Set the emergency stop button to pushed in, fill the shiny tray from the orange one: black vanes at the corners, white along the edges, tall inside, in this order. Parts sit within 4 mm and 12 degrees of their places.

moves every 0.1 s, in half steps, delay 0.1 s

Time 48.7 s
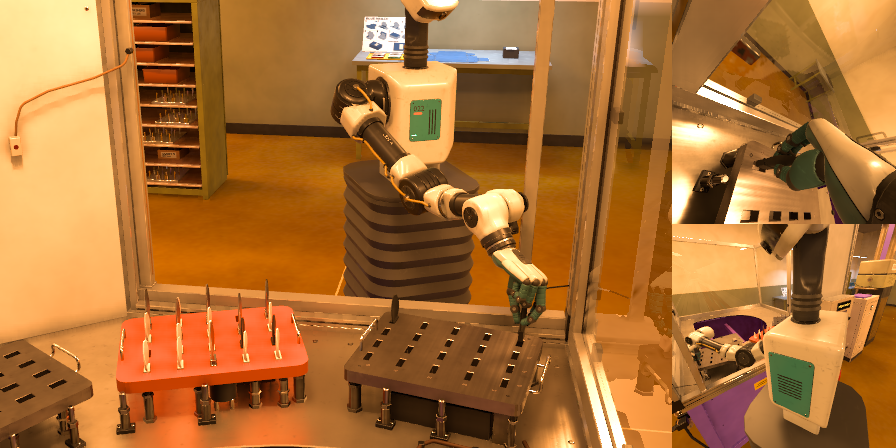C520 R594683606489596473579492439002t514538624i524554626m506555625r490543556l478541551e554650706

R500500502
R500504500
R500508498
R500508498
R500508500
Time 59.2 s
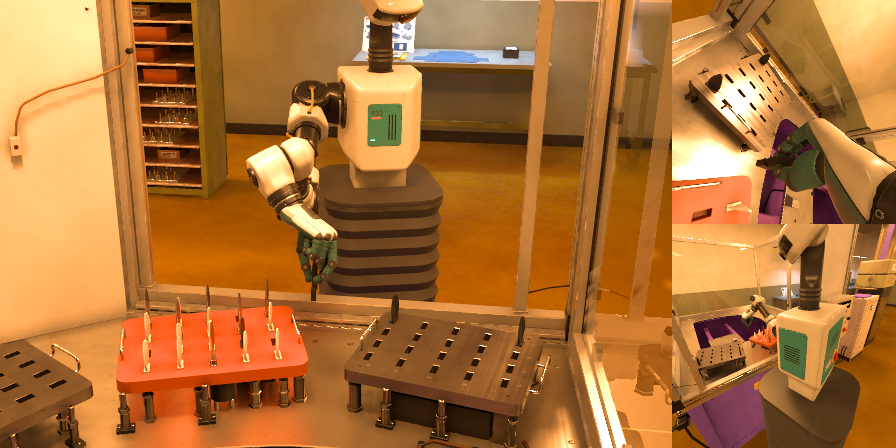C520 R494658600491596472594498465002t515537624i524553626m506555625r490542556l478542551e483650687

R603528474496532499500
R581554481498524500500
R550582490498514500500
R522588495498506500500
R506582501
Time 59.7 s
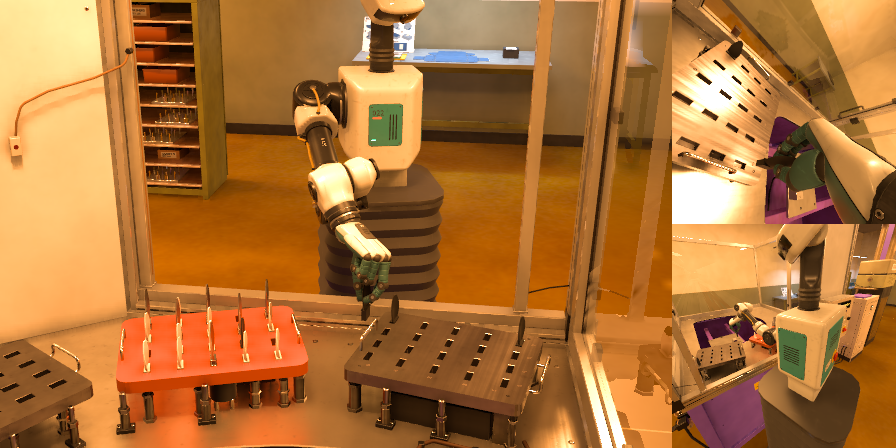C520 R517667594487595473583496444002t515537624i524554626m506555625r490542556l478542551e503652690

R501560502
R501532504
hold
hold
hold
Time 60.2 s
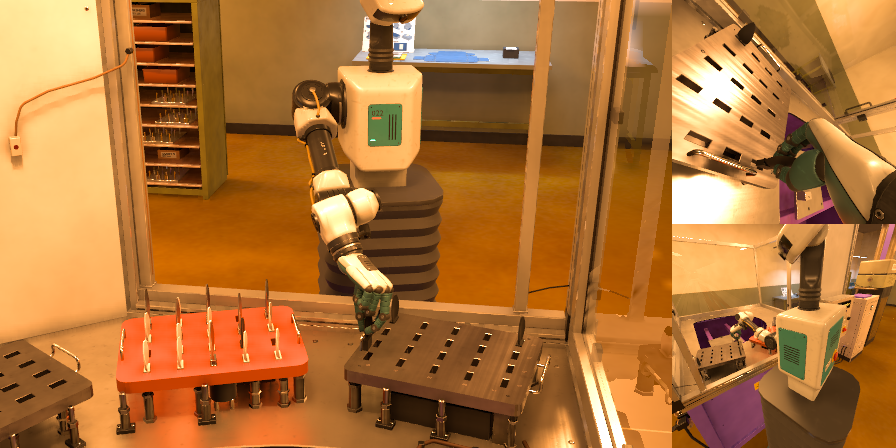C520 R517681594487595473583496444002t515537624i524553626m506555625r490542556l478542551e503657694

R501496502
R502500500500504500500
R504508501502508500500
R504512501502510500500
R504514499
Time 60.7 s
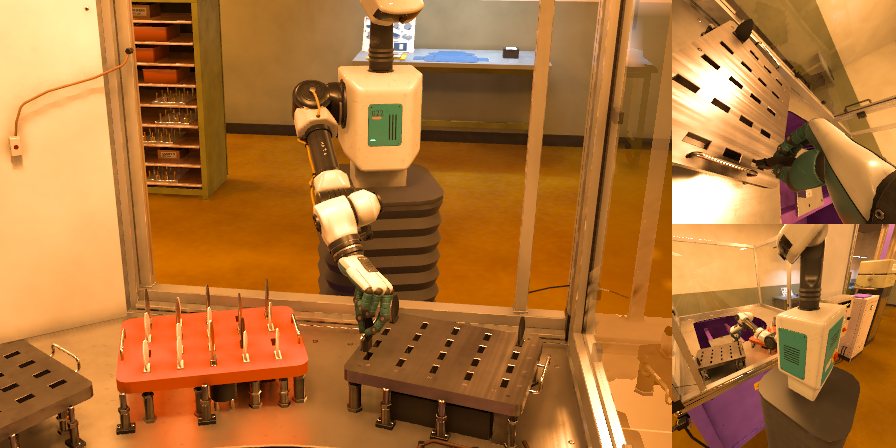C520 R517682593486596474581496441002t515537624i524553626m506555625r490542556l478542551e503657694

R503512497
R502510499
R500506498
R500504500
R501502502
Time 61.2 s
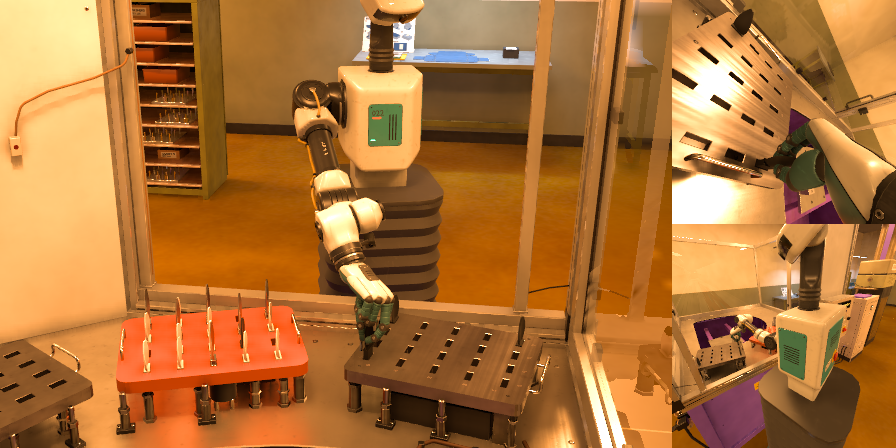C520 R517686592485596475580496439002t515537624i524553626m506555625r490542556l478542551e504657694

hold
hold
hold
R501506502
R501516504
R501518504
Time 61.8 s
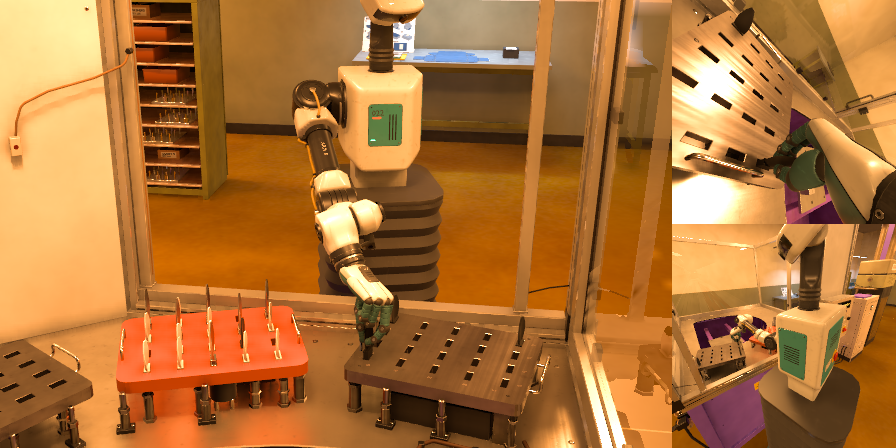C520 R517687592485596475580496440002t515537624i524553626m506555625r490542556l478542551e503657694

R501512502
hold
hold
hold
Rt501506498i499496498m500497499
R502496500t499500500i500499500m500499500
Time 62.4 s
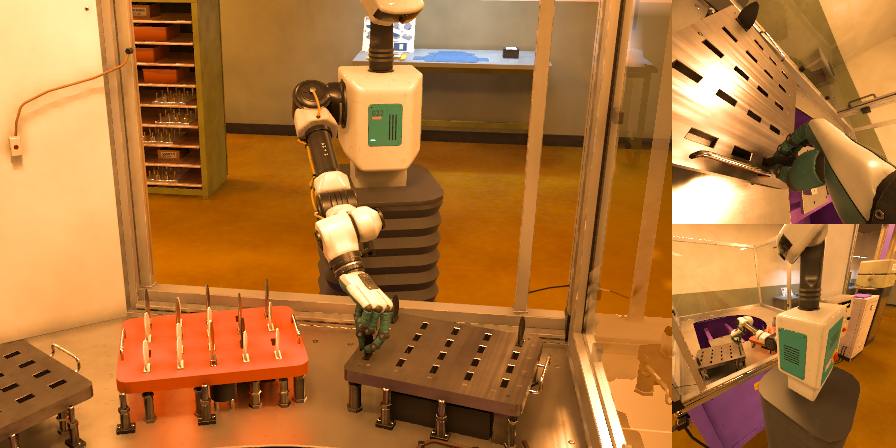C520 R517690592485596475580496440002t515537624i524553626m506555625r490542556l478542551e503658695

R504496501t500498500i500502500m500502500
R504490501t500496500i500504500m500504500
R504474501t500490500i501513500m500511500r500499502l500499501
R502452500t500489500i500513500m500511500r500497503l501497503
R500420502t500494500i500509500m500508500r500499506l501498505
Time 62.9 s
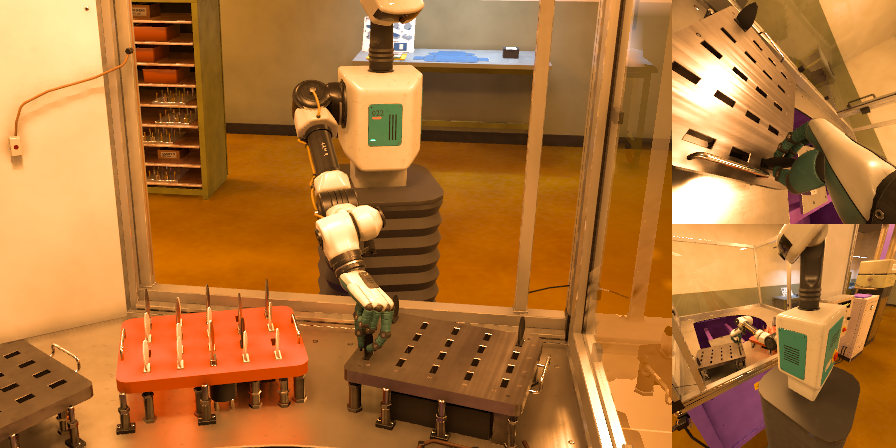C520 R517689592485596475580496439012t515532624i524558626m506560625r490542556l478542551e503657694

R490400506500498500500r500499504
R460410513500490500500r500500503l500500502
R423438520501480502500r500500502l500500503
R395470523501474502500r500500502
R385486525501470502500r500500502l500500503
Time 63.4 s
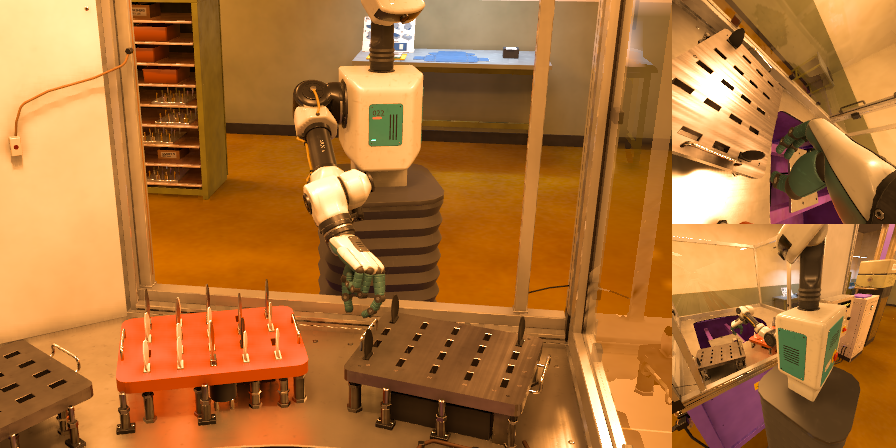C520 R510670594486595474583497445026t515526624i524567626m506568625r490540562l479539556e498653691

R382498526502470500500r500500502
R384496526501470502500r500500502
R386496525501470502500
R385496525501470502500
R382496526502470500500
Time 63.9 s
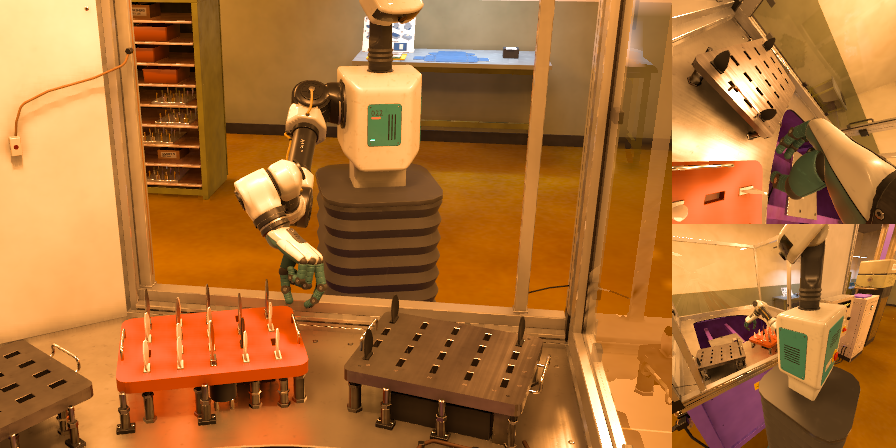C520 R482669599491595471594499467026t515526624i524567626m506568625r490540565l478539559e474652690

R388496526502472500500
R410494521500478502500
R438496515500484502500
R471496509
hold
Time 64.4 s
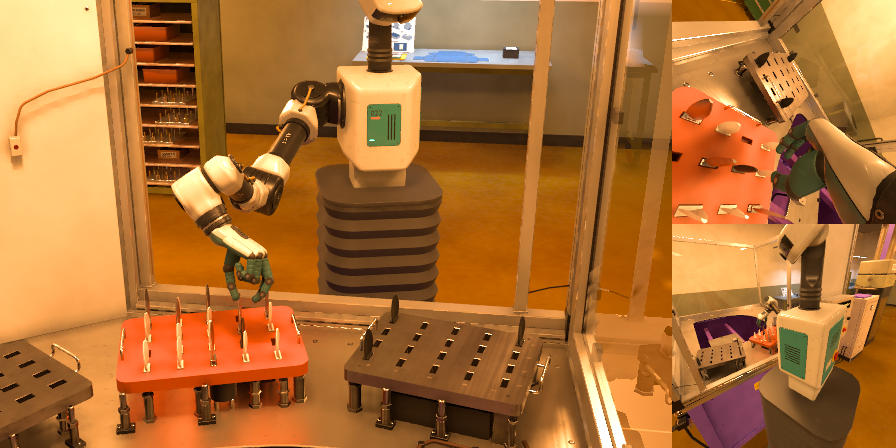C520 R457669603496595470599500488026t515526624i524567626m506568625r490540566l478539559e458643690

hold
hold
hold
R501518504t500505500i500494500m500495500
R501542504
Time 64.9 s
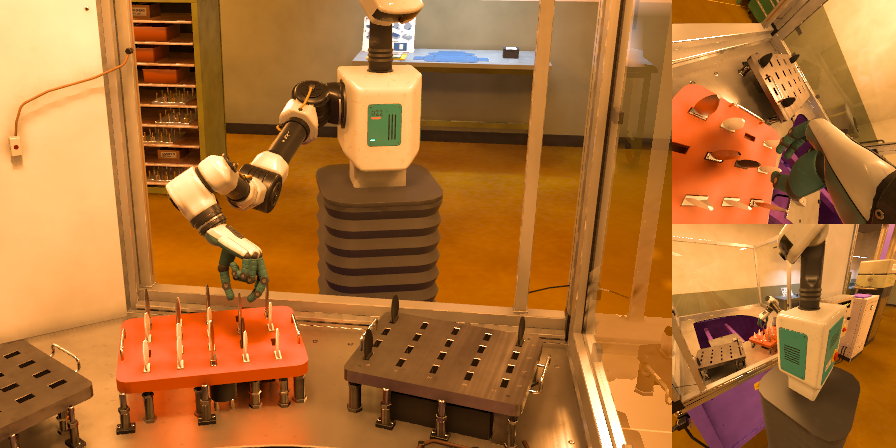C520 R456669604496596471599500489026t515526624i524567626m506568625r490540566l478539559e457642690

R501576504t500505500i500494500m500495500
R503592503t500504500i500494500m500495500
R503584505t500504500i500494500m500495500
R503554503t500504500i500494500m500495500
R501524502t500504500i500493500m500495500
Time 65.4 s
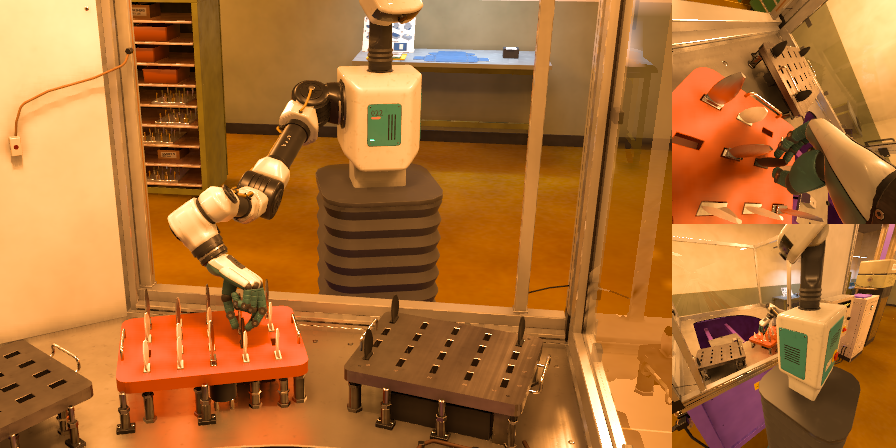C520 R456687604497596471599500489011t515533624i524558626m506560625r490540566l478539559e458647692

Rt500504500i500494500m500495500
Rt500505500m500495500
R503496505t500502499m500499499
Rt501508497i498494498m500498498r500500499
Rt501513495i497492497m500496497r500500497l501500497
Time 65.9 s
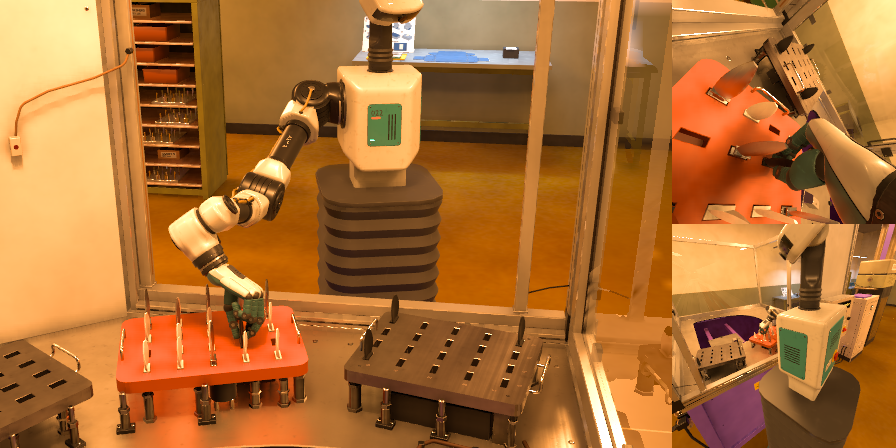C520 R456690604496596471599500489004t515535625i525553627m506555626r490540566l478539559e459648692

Rt502516494i497491496m500494497
R501496502t502515495r500500497
Rm499494497r500500497l501501498
Rl501501498
R501490502r500500497l500500498
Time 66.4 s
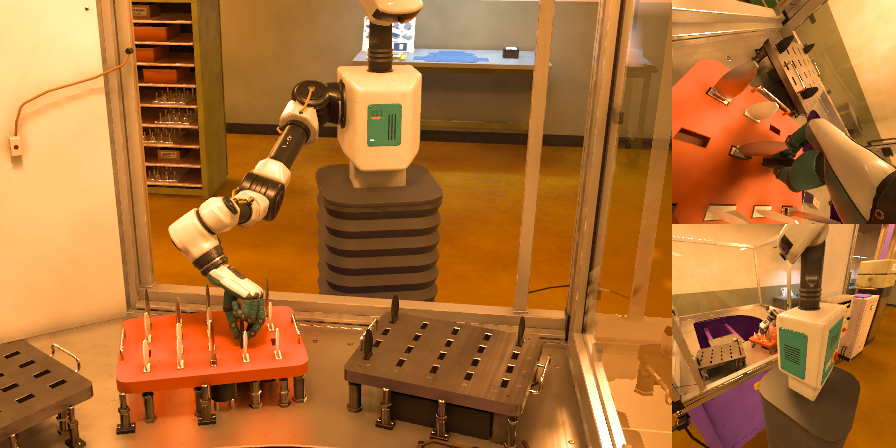C520 R456690604496596471599500489002t515537624i524553626m506555625r490540562l479539556e459648692

R501482502r500500497l500500498
R501468502
R503452505r500501498l500501498
R503424505
R503402505
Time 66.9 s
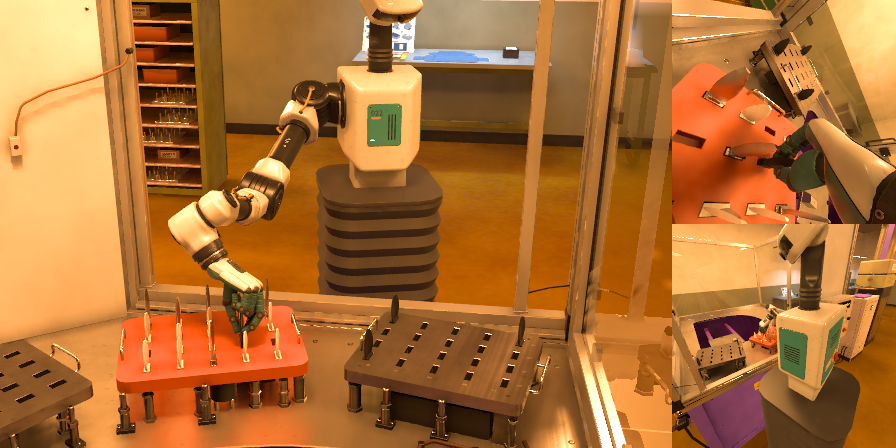C520 R456686604496596471599500489002t515537624i524553626m505555625r491540558l479540553e458647692

R501388502r499501499l500501499
R501390502
R503410503
R503438503r500501499
R503466503
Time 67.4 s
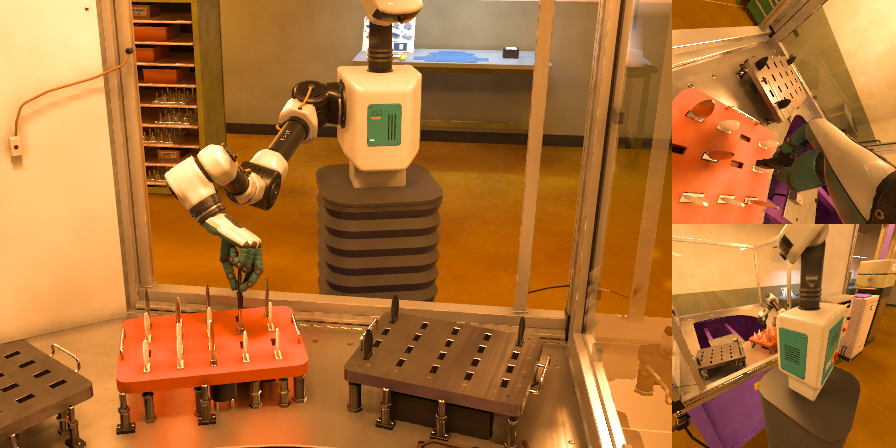C520 R456662604496595470599500489002t514537624i524553626m505555625r490541557l478542551e457640688

hold
hold
hold
B501499503
B502498513
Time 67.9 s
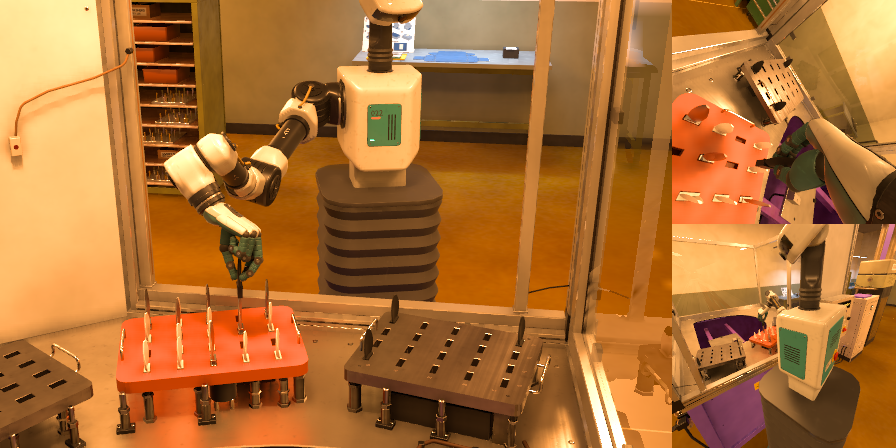C520 R456658604496596471599500489002t514537624i524553626m505555625r490542556l478542551e457638688

R501496502 B504497528
B506496542
B508494554
R504496501 B510493564
B511493570
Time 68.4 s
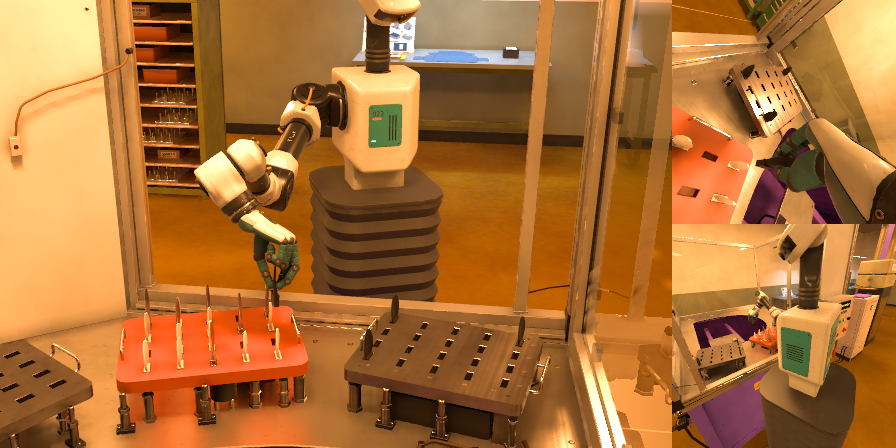C520 R477658592501596470600500503002t514537624i524553626m505555625r490542556l478542551e466637677

B511493575
B511492575
B511493572
B510493566
B508494557
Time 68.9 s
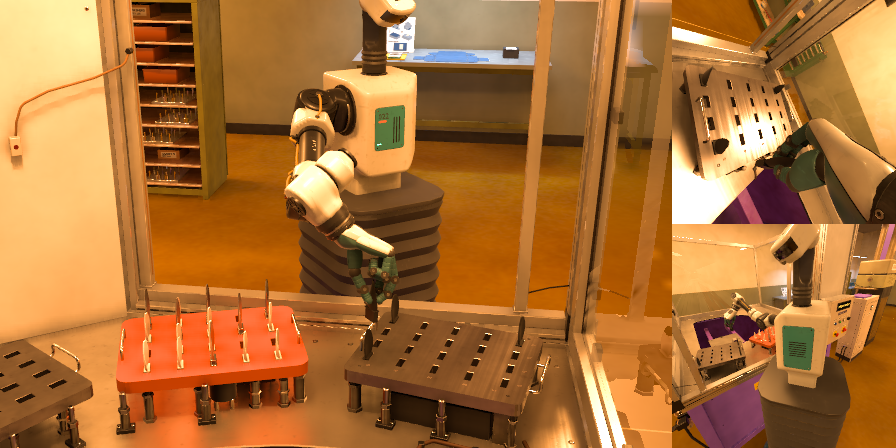C520 R523658577508596472596500529002t514537624i524553626m505555625r490542556l478542551e489638656

B506495545
B504497531
B502498516
hold
hold
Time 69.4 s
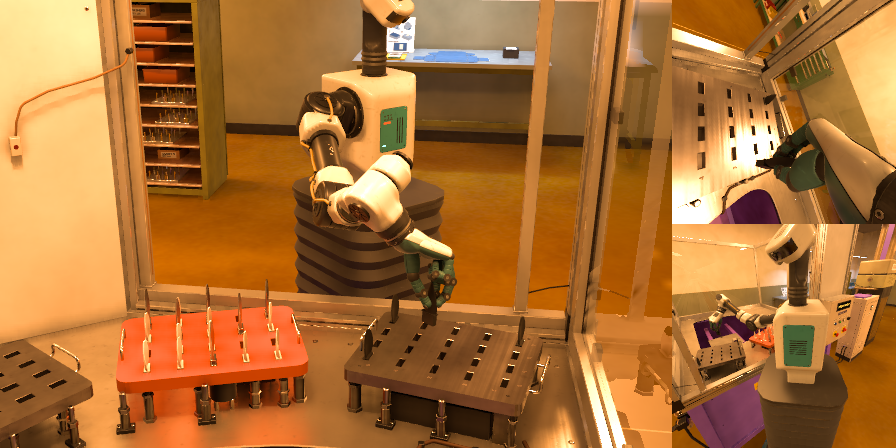C520 R545658575511596473591501540002t514537624i524553626m505555625r490542556l478542551e503638648

hold
hold
hold
R510496502500506500500
R518496501500516500500
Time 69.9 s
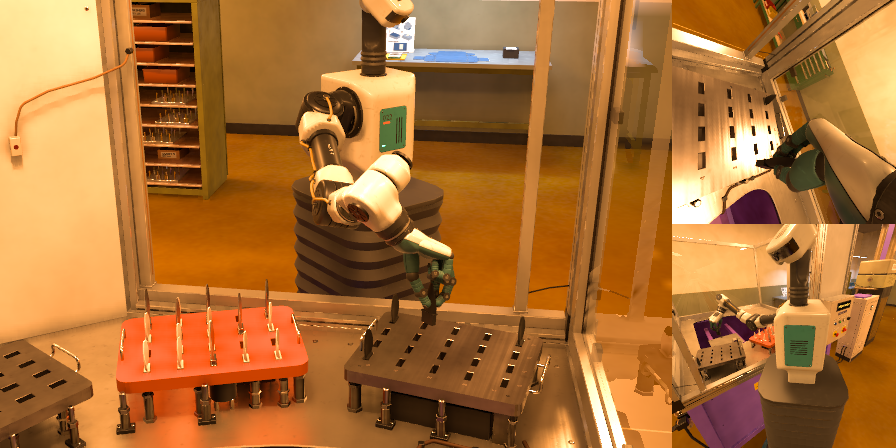C520 R544658575512596473592500540002t514537624i524553626m505555625r490542556l478542551e504638648

R531496500499526498500
R542496498499536498500
R548494498499540498500
R552496497500542498500
R551496494499540498500
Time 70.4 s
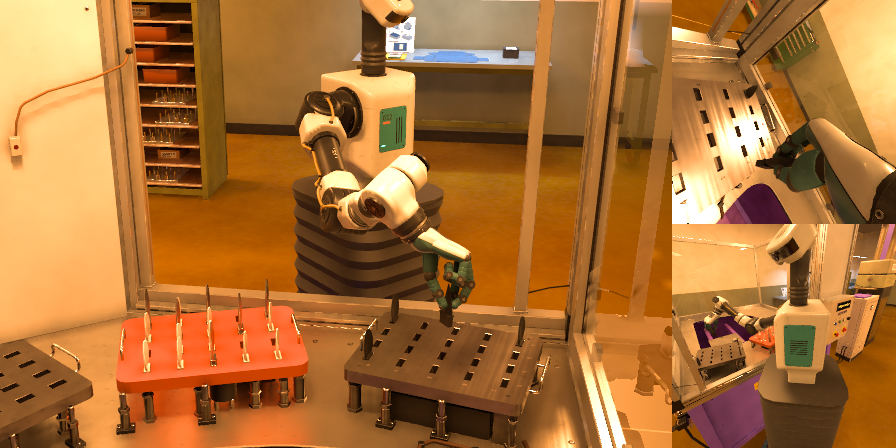C520 R553658573506595471599499515002t514537624i524553626m505555625r490542556l478542551e508642651

R551496494498542500500
R551496494498542500500
R550496496499542498500
R550496496499542498500
R549496494499542498500
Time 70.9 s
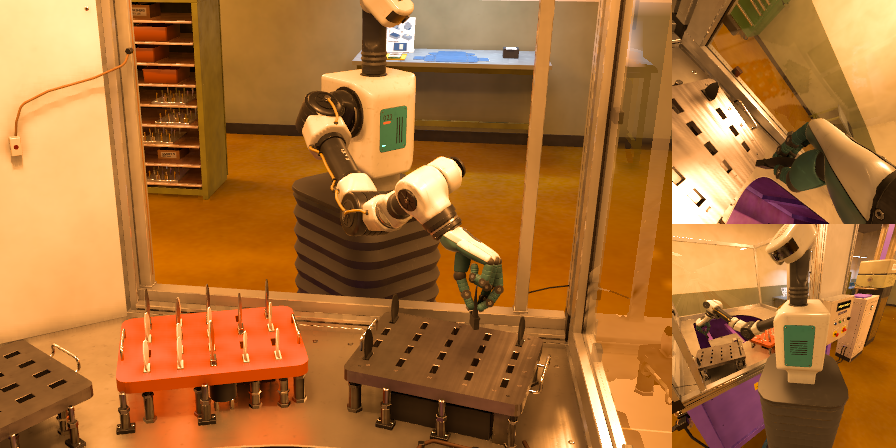C520 R565658571497595470598497480002t514537624i524553626m505555625r490542556l478542551e519645655

R551496494498542500500
R549502494498540500500
R547526495498536500500
R538556497498530500500
R523580500498520500500
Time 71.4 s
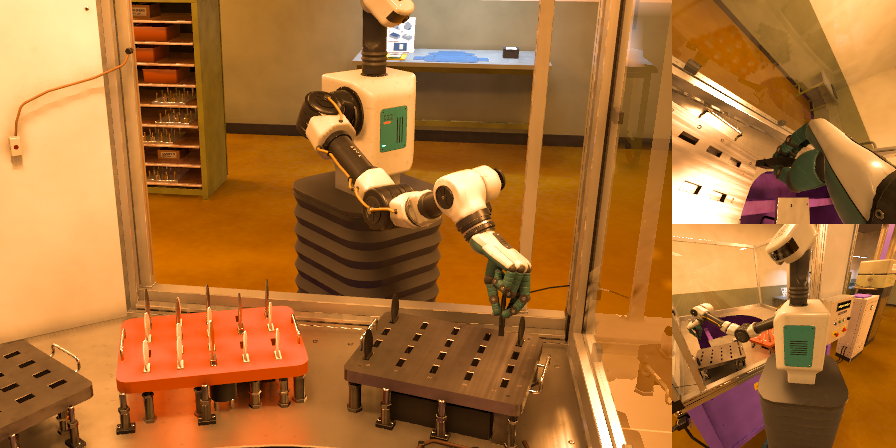C520 R576662569488595473586496449002t514537624i524553626m505555625r490542556l478542551e531643660

R510588502
R501578502
R499558504
R499530504
hold
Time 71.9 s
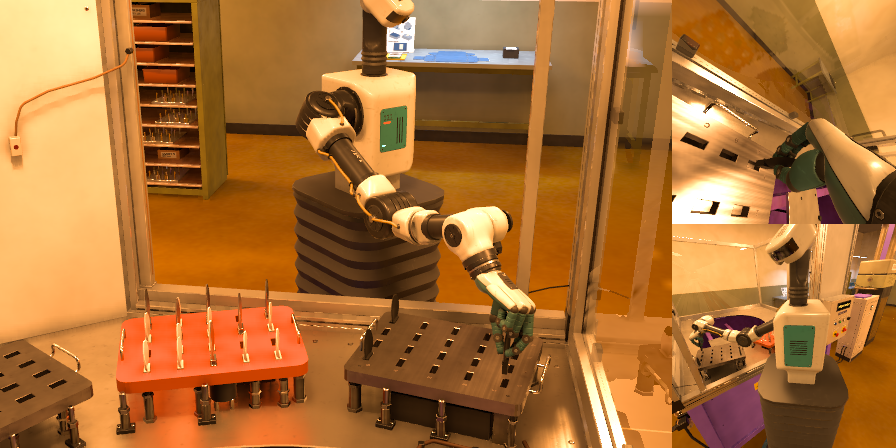C520 R578681569486595473582496443002t514537624i524553626m505555625r490542556l478542551e532649665

hold
hold
hold
R501498502500506500500
R501502502500510500500
R503504503500512502500
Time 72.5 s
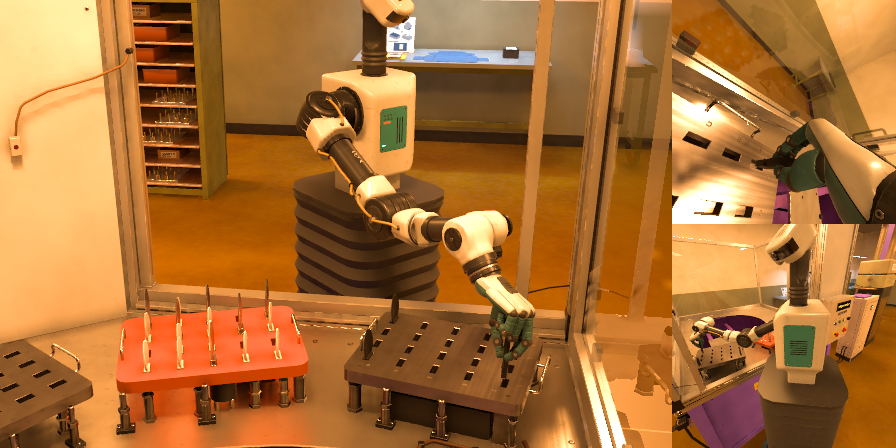C520 R578682569486595473581496442002t514537624i524553626m505555625r490542556l478542551e532650665

R503506503500512502500
R502508500
R500510500500504500500
R500510498
R500508498
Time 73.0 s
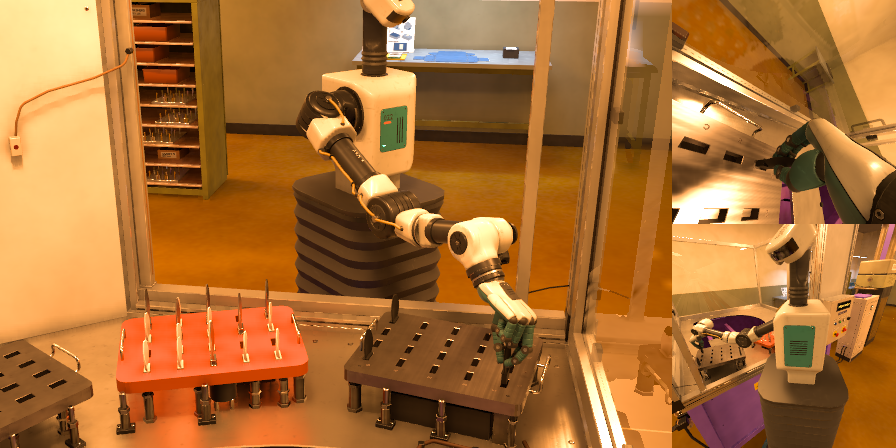C520 R579685568483595474577497436002t514537624i524553626m505555625r490542556l478542551e534650666

R500506500
R499504504
hold
hold
hold
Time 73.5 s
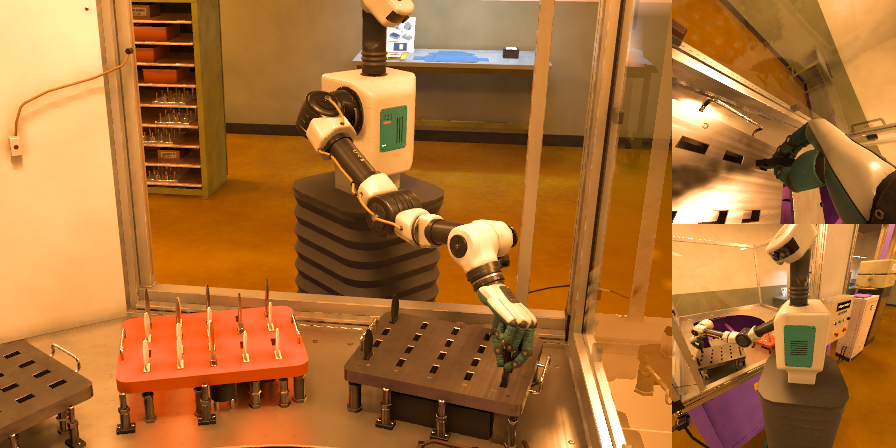C520 R579686568483595474577496436002t514537624i524552626m505555625r490542556l478542551e534649665

R501494504500500500500
R501484504
R502480509
R503480511
hold
R500492508
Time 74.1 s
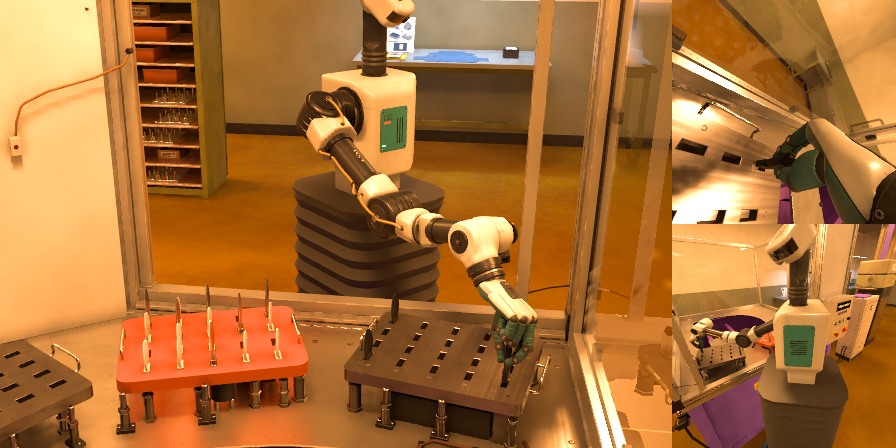C520 R579683568484595474577496436002t514537624i524552626m505555625r490542556l478542551e534649666

hold
hold
hold
R500496502498500501500
R500496502495502503500t503515495i497490496m500495498r500501499
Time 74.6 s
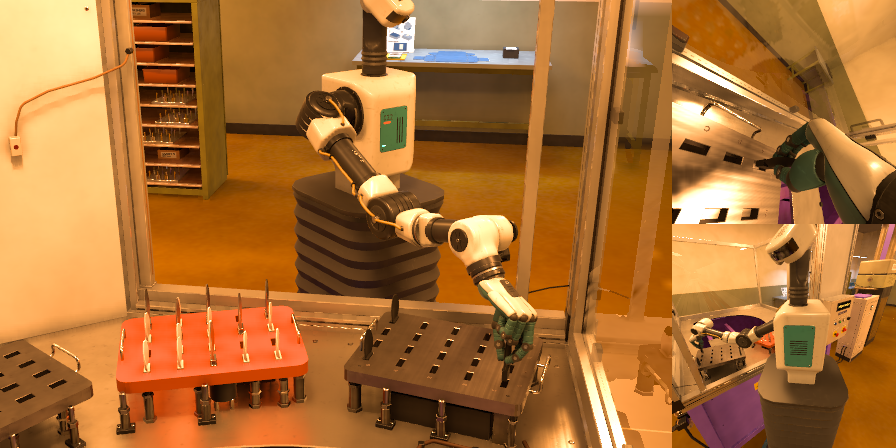C520 R579683569483595474577496436002t514537624i524552626m505555625r490542556l478542551e534650666

R500502502
R500506500
R500510500
R500508498
R500506500
